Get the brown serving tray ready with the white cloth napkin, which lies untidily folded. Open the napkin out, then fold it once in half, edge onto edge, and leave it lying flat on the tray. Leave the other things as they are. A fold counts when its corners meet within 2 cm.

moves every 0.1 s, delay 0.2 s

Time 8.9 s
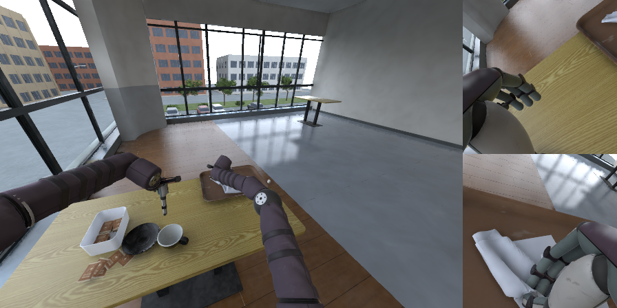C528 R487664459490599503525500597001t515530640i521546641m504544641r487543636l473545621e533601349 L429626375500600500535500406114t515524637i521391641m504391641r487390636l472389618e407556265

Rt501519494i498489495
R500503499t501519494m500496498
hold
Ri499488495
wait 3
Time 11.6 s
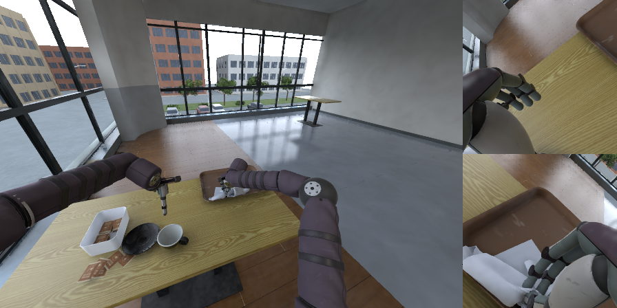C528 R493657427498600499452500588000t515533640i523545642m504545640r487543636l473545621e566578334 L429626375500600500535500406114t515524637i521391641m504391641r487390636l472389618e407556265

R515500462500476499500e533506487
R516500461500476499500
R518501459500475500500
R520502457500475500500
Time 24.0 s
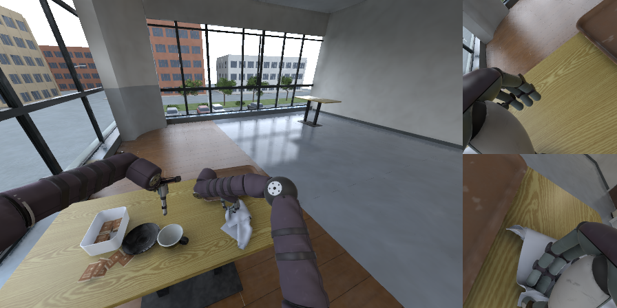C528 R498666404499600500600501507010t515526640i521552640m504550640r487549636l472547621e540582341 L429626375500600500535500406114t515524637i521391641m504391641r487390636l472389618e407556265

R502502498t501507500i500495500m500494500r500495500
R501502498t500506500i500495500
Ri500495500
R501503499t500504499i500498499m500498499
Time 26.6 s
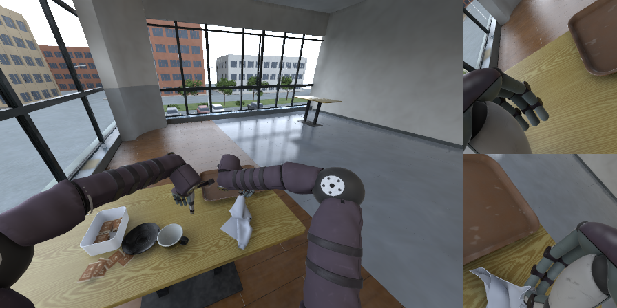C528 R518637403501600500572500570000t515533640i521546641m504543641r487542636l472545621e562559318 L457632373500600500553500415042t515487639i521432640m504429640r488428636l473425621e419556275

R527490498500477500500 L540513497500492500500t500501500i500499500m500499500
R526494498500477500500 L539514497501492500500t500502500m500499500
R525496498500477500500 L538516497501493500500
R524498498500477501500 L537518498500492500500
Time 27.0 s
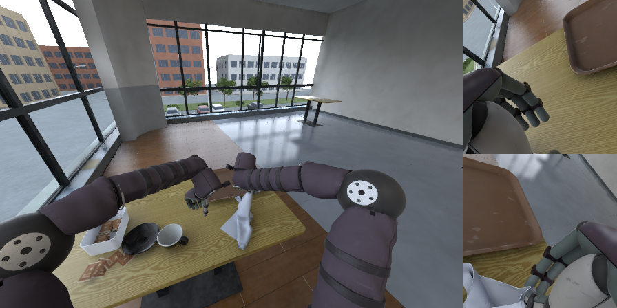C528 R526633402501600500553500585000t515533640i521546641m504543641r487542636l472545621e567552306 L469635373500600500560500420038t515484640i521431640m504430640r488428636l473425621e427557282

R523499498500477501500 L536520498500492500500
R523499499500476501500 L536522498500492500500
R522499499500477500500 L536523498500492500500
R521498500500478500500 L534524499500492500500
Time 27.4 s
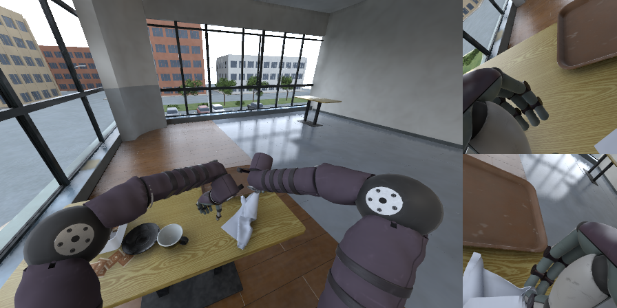C528 R535633402500600499529500596000t515533640i521546641m504543641r487542636l472545621e570549297 L481641372500600500567500426044t515487640i521429640m504428640r488428636l473425621e436561289

R519498500501479500500 L531524499500492500500
R516498500501482500500 L525521499500493500500
R512498500501486500500 L520516499501495500500
L512510499
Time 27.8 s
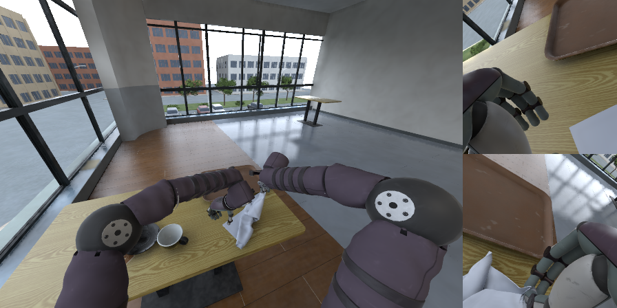C528 R542633403500600499501501600000t515534640i521546641m504543641r487542636l472545621e570547292 L494650372500600500575500433044t515487640i521429640m504428640r488428636l473425621e446566296

R502498499500496500500
hold
L500499499500500500500
R500499499
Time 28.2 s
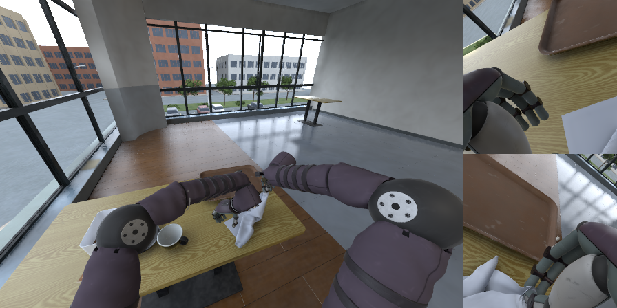C528 R545633403500600500491500600000t515534640i521546641m504543641r487542636l472545621e570547291 L498654373500600500577500436044t515487640i521429640m504428640r488428636l473425621e451569298

hold
hold
L502506502500504500500
L504514505500508500500
L507523508500513500500
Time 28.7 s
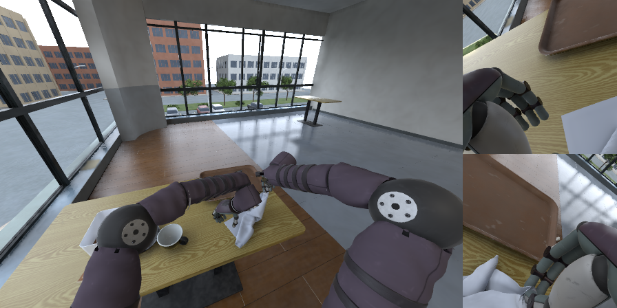C528 R545633403500600500491500600000t515534640i521546641m504543641r487542636l472545621e571547291 L498654373500600500577500436044t515487640i521429640m504428640r488428636l473425621e451570299

L508526510500516500500
L507524509500515500500
L506519508500512500500
L504512504500508499500
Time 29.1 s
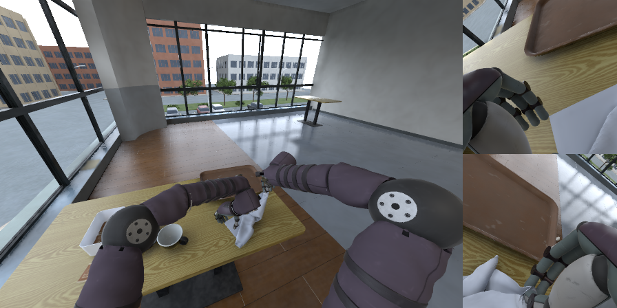C528 R545633403500600500491500600000t515534640i521546641m504543641r487542636l472545621e571547291 L500660375500600500568500427044t515487640i521429640m504428640r488428636l473425621e451572301

L502505502
hold
hold
hold
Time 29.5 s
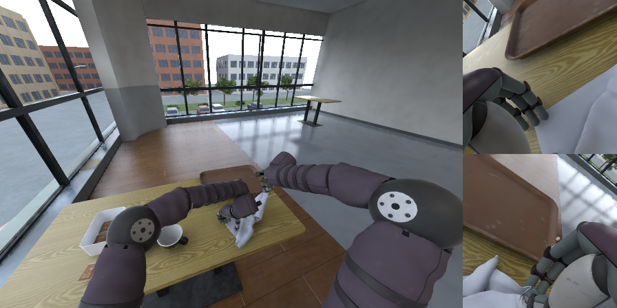C528 R545633403500600500491500600000t515534640i521546641m504543641r487542636l472545621e571547291 L502665377500600499560500420044t515487640i521429640m504428640r488428636l473425621e451575302

hold
hold
L499498498
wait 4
L499500499
L499502499
L499503499
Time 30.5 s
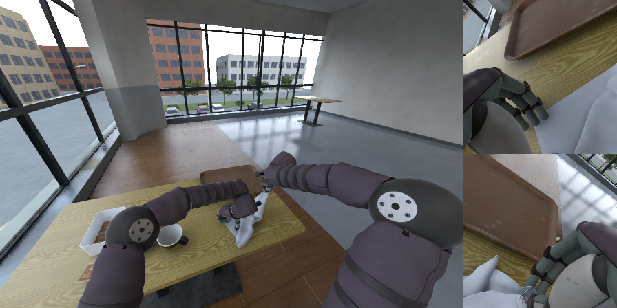C528 R545633403500600500491500600000t515534640i521546641m504543641r487542636l472545621e571547291 L502665377500600500560499420044t515487640i521429640m504428640r488428636l473425621e450575302

L499504499
L500504499
L500504499
hold
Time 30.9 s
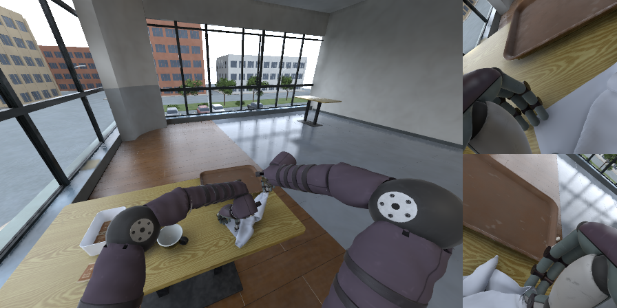C528 R545633403500600500491500600000t515534640i521546641m504543641r487542636l472545621e571547291 L502666377500600500560500420043t515487640i521429640m504428640r488428636l473425621e451575303

hold
L500504498t500495500i500504500m500504500r500505500l500505500
hold
L499503498m500504500r500505500l500505500
Lt501495500i500503501m500504501r500505500l500505500
Li500503501m500504501r500505500l500505500
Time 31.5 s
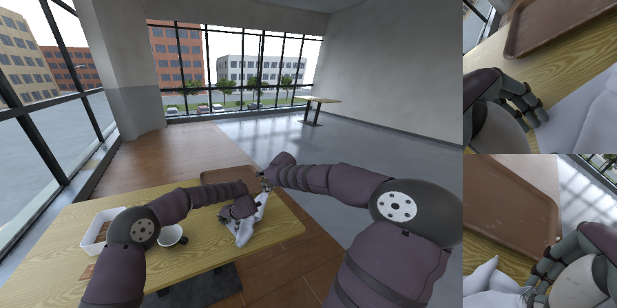C528 R545633403500600500491500600000t515534640i521546641m504543641r487542636l472545621e571547292 L502666377501600500560499420038t514486639i521433640m504432640r488432636l473430621e451575303

L499502498t501496500i500504500m500504500r500505500l500505500
Lt500496500i500505500m500505500r500505500l500505500
L500503498t500496500m500505500r500505500l500505500
Lt500496500i500504500m500505500r500505500l500505500
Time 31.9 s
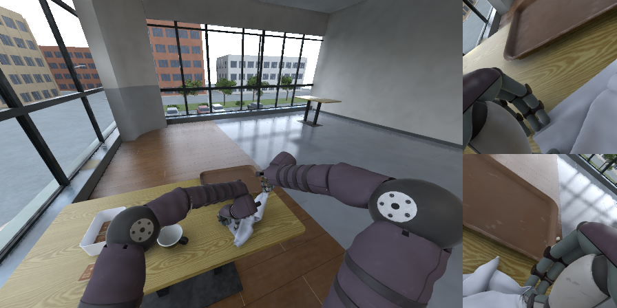C528 R545633403500600500491500600000t515534640i521546641m504543641r487542636l472545621e571547291 L502666378500600500560500420030t515482639i521436640m504437640r488438636l473435621e450575303

Lt500495500i500504500m500505500r500505500l500505500
L499502499t500495500i500504500m500505500r500505500l500505500
Lt500495500i500504500m500505500r500505500l500505500
Lt500495500i500504500m500505500r500505500l500505500
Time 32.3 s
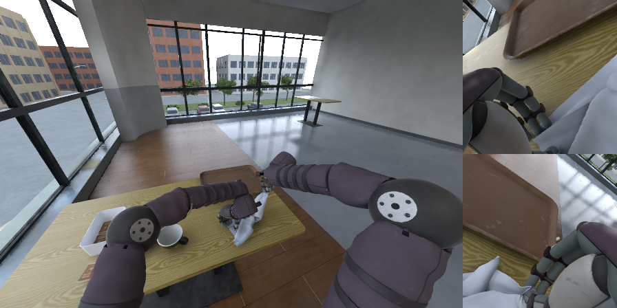C528 R545633403500600500491500600000t515534640i521546641m504543641r487542636l472545621e571547291 L502666377501600500560499420020t515478640i521443640m504444640r488445636l473443621e451575303

L499503499t500495500i500504500m500505500r500505500l500505500
Lt500494500i500504500m500505500r500505500l500505500
Lt500494500i500504500m500505500r500505500l500505500
Lt501494500i500504501m500505500r500505500l500505500
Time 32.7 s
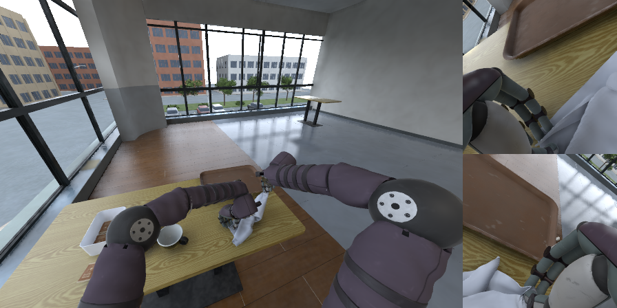C528 R545633403500600500491500600000t515534640i521546641m504543641r487542636l472545621e571547291 L502666377501600499560499420010t515474640i521448640m504451640r487452636l473450621e450575303

L498502499t501493500i500504501m500505500
Lt501493500i500505500
Lt500493500i500505500
L499503498t500492499
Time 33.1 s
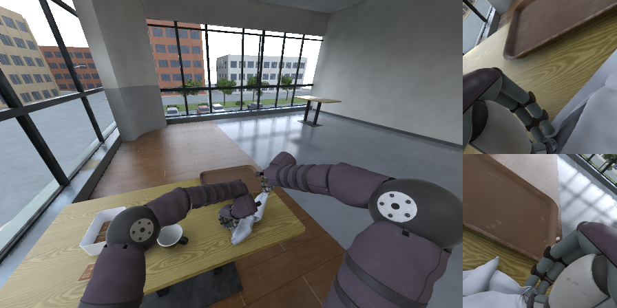C528 R545633403500600500491500600000t515534640i521546641m504543641r487542636l472545621e571547292 L502666378501600500560499420000t515469640i521454641m504457641r487458636l473455621e450575303

Lt500494498i500502499m500502499
L499503498500500501500t501487496i499506497m500504498
Lt501482494i499509496m500505497
L499502499t501480493i498510495m500506497
hold
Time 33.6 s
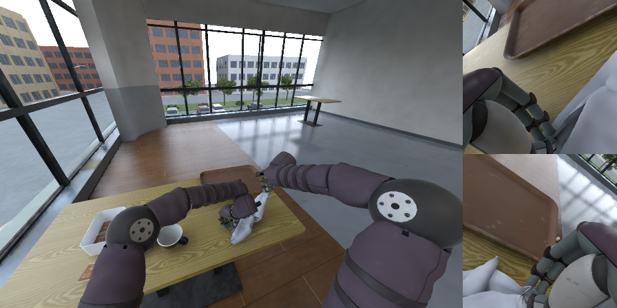C528 R545633403500600500491500600000t515534640i521546641m504543641r487542636l472545621e571547291 L502666377500600500560500420000t515468640i521455641m504457641r487458636l473455621e450575303

L499502499
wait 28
R501493497 L498491497
R502487496 L498478496
R504478493 L498460494
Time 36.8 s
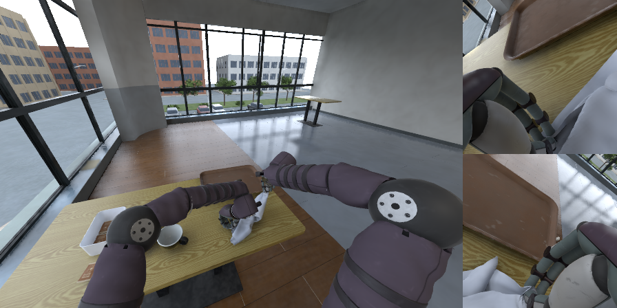C528 R545633403500600500491500600000t515534640i521546641m504543641r487542636l472545621e571547291 L502666377500600500560500420000t515467640i521455641m503458641r487458636l473455621e451575303

R505472491 L499448491
R507467488 L498440489
R508465487 L497437487
R509463485500502500500 L497436485500502500500
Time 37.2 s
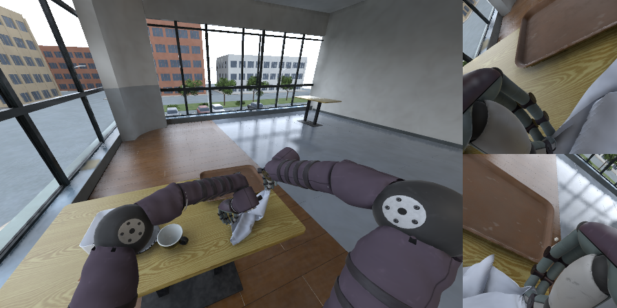C528 R546626401500600500491500600000t515534640i521546641m504543641r487542636l472545621e569545288 L501654375500600500560500420000t515467640i521455641m503458641r487458636l473455621e449570299

R510461484500504500500 L497436483500504500500
R512459482500507500500 L497437481500507500500
R513459480500509500500e482491476 L495437479500508500500
R515458478500510500500 L495438476500510500500
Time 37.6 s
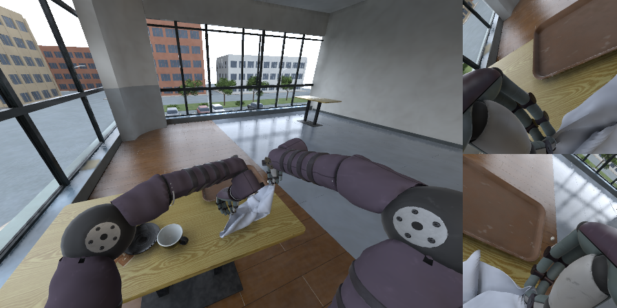C528 R550614397500600500494500600000t515534640i521546641m504543641r487542636l472545621e565542281 L501633371500600500557500418000t515467640i521455641m503458641r487458636l473455621e446562292

R516458477499511500500 L494439475500511500500
R516457475499510500500 L495440473500511500500
R518457474499508500500 L495440472500511500500
R520457471500505499500 L494441471500509500500
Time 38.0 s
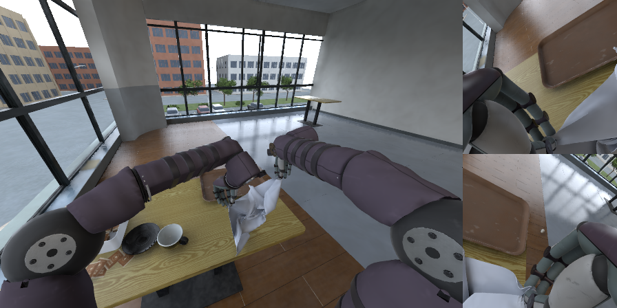C528 R555601390500600500505500600000t515534640i521546641m504543641r487542636l472545621e559539272 L499613364500600500548500412000t515467640i521455641m503458641r487458636l473455621e441555283

R522457468 L494441470500508500500
R524457465 L494442468500507500500
R526458462 L493444467500506500500
R527461461 L493448467500505500500
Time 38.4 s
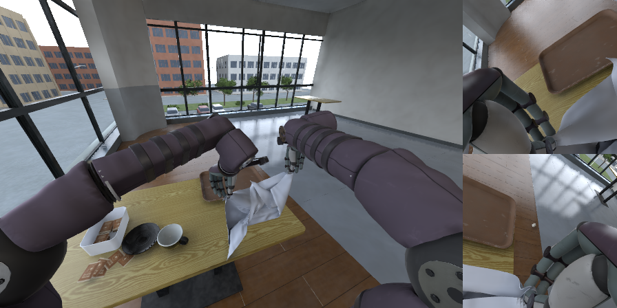C528 R562587381500600500511500599000t515534640i521546641m504543641r487542636l472545621e555538263 L498593355500600500538500408000t515467640i521455641m503458641r487458636l473455621e436549273

R527464462 L493453468500504500500
R523470467 L495462473500503500500
R518477474 L496471478
R511485484 L497482486
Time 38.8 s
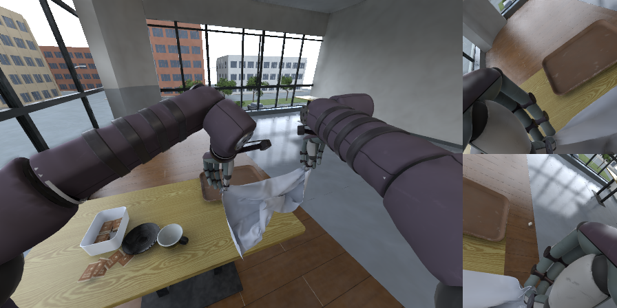C528 R571574369500600500511499599000t515534640i521546641m504543641r487542636l472545621e553538255 L496576344500600501533501406000t515467640i521455641m503458641r487458636l473455621e434545265

L498491493499501500500
hold
R500499498
hold
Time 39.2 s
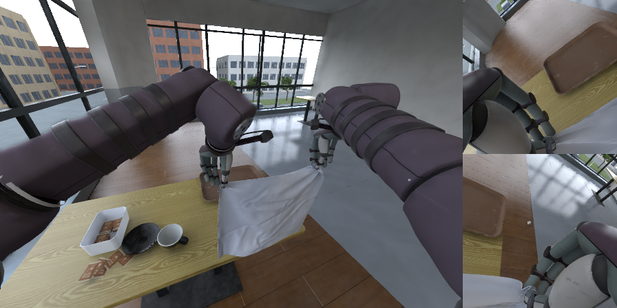C528 R575570364500600500511500599000t515534640i521546641m504543641r487542636l472545621e552539252 L495571340500600500532500405000t515467640i521455641m503458641r487458636l473455621e433544261

hold
hold
hold
hold
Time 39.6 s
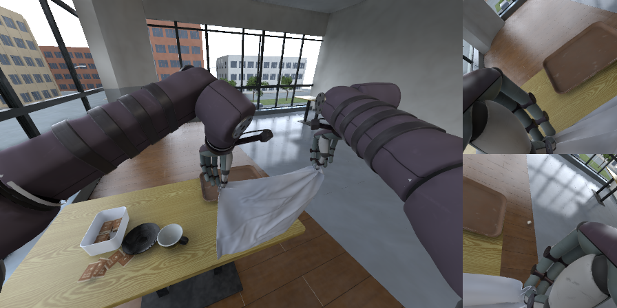C528 R575570364500600500511500599000t515534640i521546641m504543641r487542636l472545621e552539252 L495571340500600500531500405000t515467640i521455641m503458641r487458636l473455621e433544262

R499499499
hold
hold
hold
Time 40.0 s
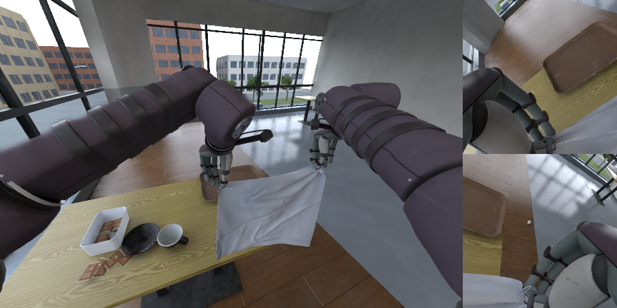C528 R575570364500600500511500599000t515534640i521546641m504543641r487542636l472545621e552539252 L495571340500600500531500405000t515467640i521455641m503458641r487458636l473455621e433544262

hold
hold
hold
hold
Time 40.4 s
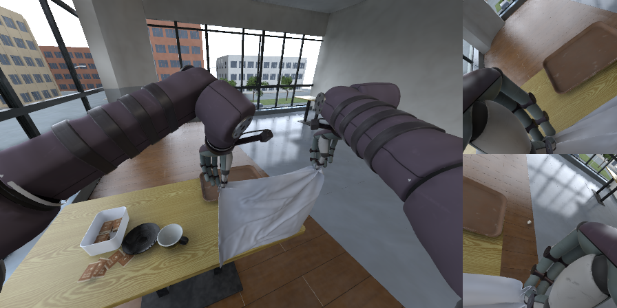C528 R575570364500600500511500599000t515534640i521546641m504543641r487542636l472545621e552539252 L495571340500600500531500405000t515467640i521455641m503458641r487458636l473455621e433544262

hold
hold
hold
hold
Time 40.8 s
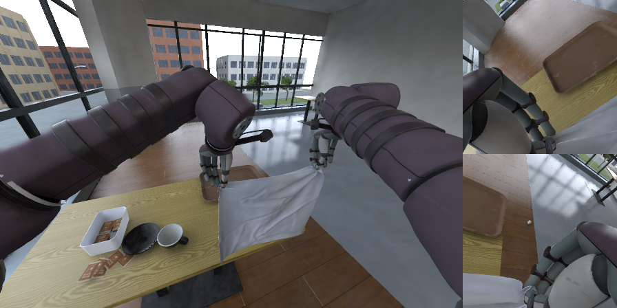C528 R575570364500600500511500599000t515534640i521546641m504543641r487542636l472545621e552539252 L495571340500600500531500405000t515467640i521455641m503458641r487458636l473455621e433544262

hold
hold
hold
hold
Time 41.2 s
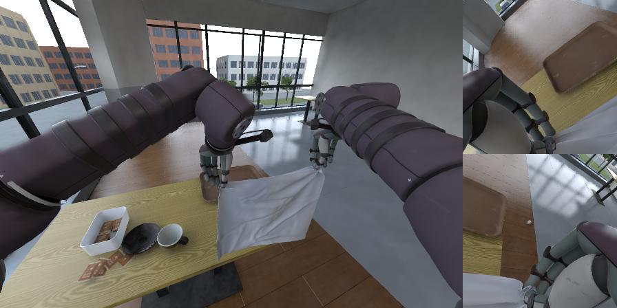C528 R575570364500600500511500599000t515534640i521546641m504543641r487542636l472545621e552539252 L495571340500600500531500405000t515467640i521455641m503458641r487458636l473455621e433544262

hold
hold
hold
hold
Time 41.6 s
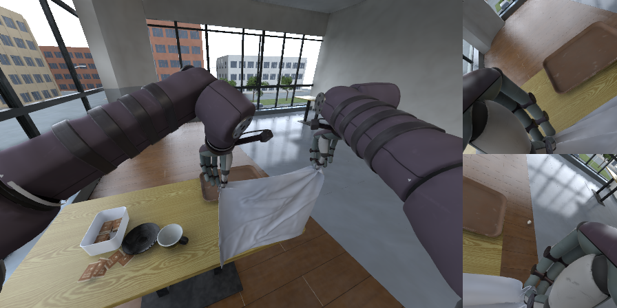C528 R575570364500600500511500599000t515534640i521546641m504543641r487542636l472545621e552539252 L495571340500600500531500405000t515467640i521455641m503458641r487458636l473455621e433544262

hold
hold
hold
hold
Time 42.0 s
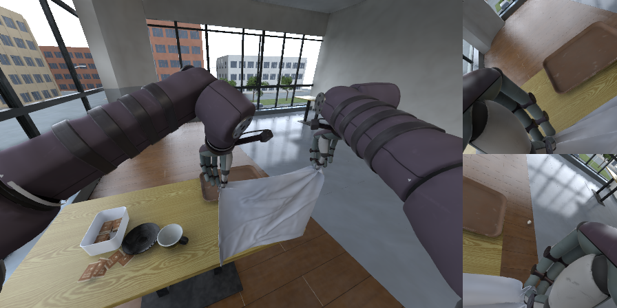C528 R575570364500600500511500599000t515534640i521546641m504543641r487542636l472545621e552539252 L495571340500600500531500405000t515467640i521455641m503458641r487458636l473455621e433544262

hold
hold
hold
hold
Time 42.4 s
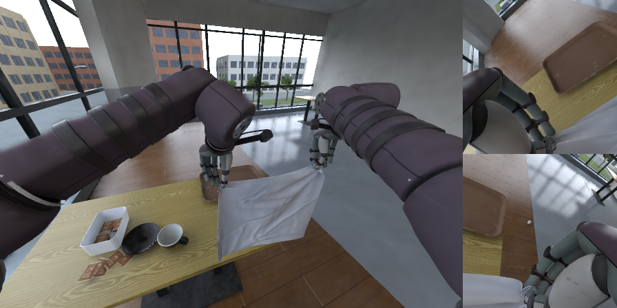C528 R575570364500600500511500599000t515534640i521546641m504543641r487542636l472545621e552539252 L495571340500600500531500405000t515467640i521455641m503458641r487458636l473455621e433544262

hold
hold
R500511499 L499510498
R500525499500501501500 L499522499
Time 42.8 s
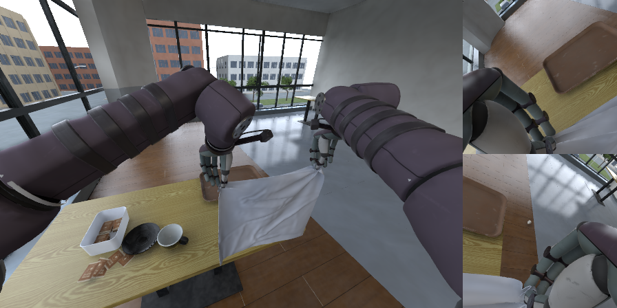C528 R575570364500600500511500599000t515534640i521546641m504543641r487542636l472545621e552539252 L495571340500600500531500405000t515467640i521455641m503458641r487458636l473455621e433544262

R500541501 L498538501
R499550505e494499499 L497547506501500500500
R495550519 L493548520
R490544534 L489544535
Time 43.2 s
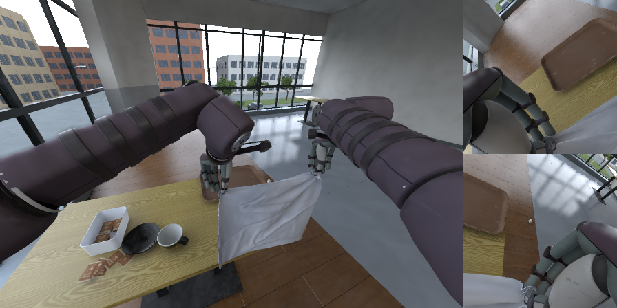C528 R575578364500600500512500599000t515534640i521546641m504543641r487542636l472545621e552539251 L495579340500600500531500405000t515467640i521455641m503458641r487458636l473455621e432544261

R486537547 L485538548
R484533553 L484533553
R483533554 L484533554
R484535553 L484535552
